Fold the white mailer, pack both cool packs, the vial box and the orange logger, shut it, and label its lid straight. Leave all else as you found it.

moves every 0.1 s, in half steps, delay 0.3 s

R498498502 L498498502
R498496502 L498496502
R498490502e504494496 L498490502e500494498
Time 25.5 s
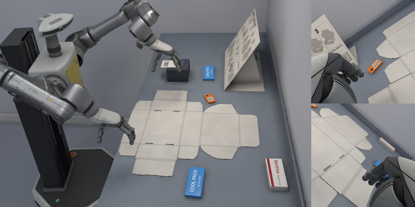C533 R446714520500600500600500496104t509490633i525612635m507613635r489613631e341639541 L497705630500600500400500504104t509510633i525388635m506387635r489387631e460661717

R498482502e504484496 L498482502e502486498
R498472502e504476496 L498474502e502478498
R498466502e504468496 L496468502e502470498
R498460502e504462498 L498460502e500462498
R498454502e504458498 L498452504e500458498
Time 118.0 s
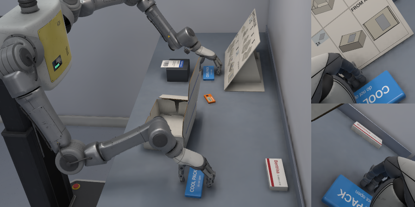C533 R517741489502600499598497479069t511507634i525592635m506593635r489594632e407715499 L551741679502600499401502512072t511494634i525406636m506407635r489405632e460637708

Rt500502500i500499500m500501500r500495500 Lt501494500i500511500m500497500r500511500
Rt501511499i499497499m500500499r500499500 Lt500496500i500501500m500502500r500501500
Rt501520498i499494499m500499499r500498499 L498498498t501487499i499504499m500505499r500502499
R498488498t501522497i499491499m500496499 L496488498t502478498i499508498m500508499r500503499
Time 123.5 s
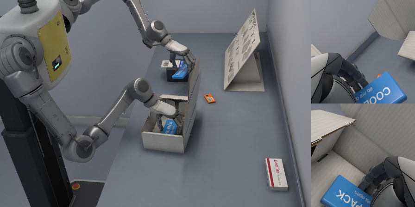C533 R497740563502600499596497474055t512513634i525584635m507584635r489584631e410716511 L517714641518598489416521550053t512487634i525418636m506418635r489418631e443626722

Rt500498500i500502500m500502500r500502500 Lt501477497
Rt499495500i500507500m500506500r500507500 Lt501477497
Rt499491500i500510500m500509500r500509500 Lt501478497
Rt498487500i500511500m500511500r500511500 Lt501478497
Rt497484499i500510500m500511500r500511500 Lt501477497
Rt497483498i500510500m500511500r500511500 Lt501477497
Rt498487498i499509500m500510500r500510500 Lt501478497
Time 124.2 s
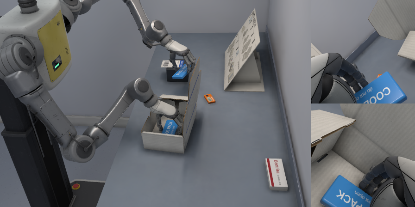C533 R497740563502600499596497473066t512509634i525591635m507591636r489592631e410716511 L517714641518598489416521550053t512487634i525418636m506418635r489418631e443626722

Rt500498500i499506500 Lt501478497
Rt501505501i500503500 Lt501477497
R498490498 Lt501477497
R498478498 L496496498t501478497
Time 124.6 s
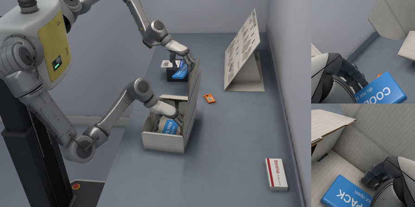C533 R497740563503600499596497473101t509488632i525605635m507605636r489606632e410716511 L517714641518598489416521550053t512487634i525418636m506418635r489418631e443626722

R496452500498500494500 L487496462500496498500t501478497e524502487
R492428500496500486500 L474494411500492498500t501477497
R490412500494500480500 L467494377500490498500t501477497
R488412498494500478500e522492496 L465496371500488498500t501477497
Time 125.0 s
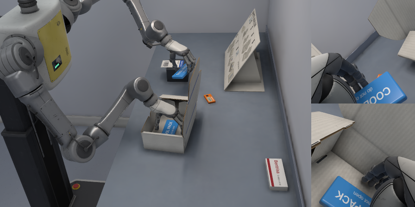C533 R497738563503600499596497474099t509493633i525608635m507608636r489609632e411716511 L517713641518598489416521550053t512487634i525418636m506418635r489418631e443626722

R483430464e511494472 L465496371500488498500t501478497e584552424
R474454413498500498500e487498440 L463496371500488498500t501478497e586554408
R471472377500502506500e466498419 L463494369500488496500t501477497e582556396
R469480367502502508500e460494415 L463496369500490496500t501477497e577558384
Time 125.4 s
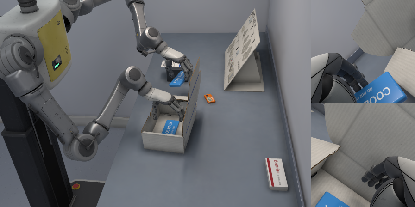C533 R496722563516599496595484474099t509493633i525608635m507608636r489609632e413715511 L511713620520597490413523543053t512487634i525418636m506418635r489418631e455632713

R473488369502502508500e456490413 L463500371500490498500t501477497e569560373
R477494371502500508500e452486413 L465506373500488498500t501478497e557560363
R491496372502500508500e456478417 L469520377502488502500t501478497e545558361
R507502372502502508500e466472423 L472544387504490510500t501477497r501502500e529556369
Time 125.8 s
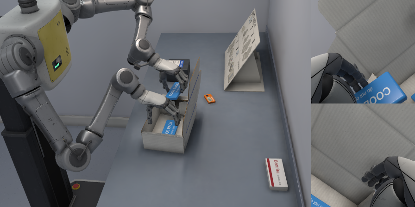C533 R491715541515599496595485473099t509493633i525608635m507608636r489609632e407714496 L504713593523597491410524536053t512487634i525418636m506418635r489418631e473644691

R537508381500502506500e489468436 L482576414506494522500t501477497e512548398
R566510393500502504500e515466450 L493602446509496534500t501477497e501542432
R588510408500502504500e539464465 L500588478507498528500t501477497e495532464
R596510418e551462475 L500554496t501477497e494522488
